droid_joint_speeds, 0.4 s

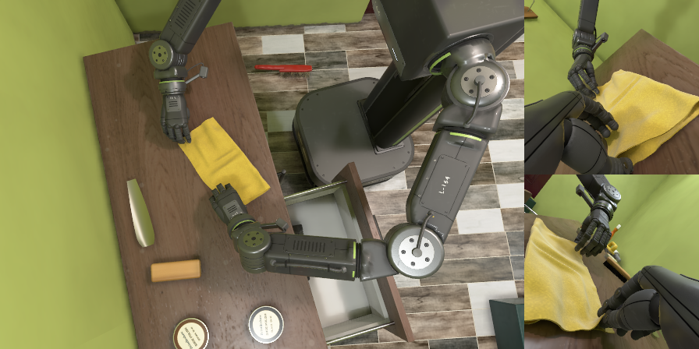R joints 89 6 -136 48 -147 -43 -113, 626 59 819, 8 47 -88, 15 86 48, 0, tips 12 37 105, 19 43 106, 3 41 106, -11 39 102, -24 39 92. L joints 70 57 -83 77 132 -54 -77, 554 242 819, 7 -24 -97, -25 94 -25, 35, tips 13 -15 105, 18 -64 106, 3 -63 105, -11 -63 102, -23 -65 92. Torso joints 639. Camera 528 391 1719, -7 -21 -98, -96 27 1

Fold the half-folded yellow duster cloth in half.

[0.00, 0.00, 0.00, 0.00, 0.00, 0.00, 0.00, 1.00, 0.000, 0.000, 0.000, 0.000, 0.000, 0.000, 0.000, 0.000, 0.000, 0.000, 0.000, 0.000, 0.000, 0.000, 0.000, -0.40, -0.01, 0.40, -0.19, 0.61, -0.15, -0.59, 0.56, 0.000, 0.000, 0.000, 0.000, 0.000, 0.000, 0.000, 0.000, 0.000, 0.000, 0.000, 0.000, 0.000, 0.000, 0.000, 0.000]
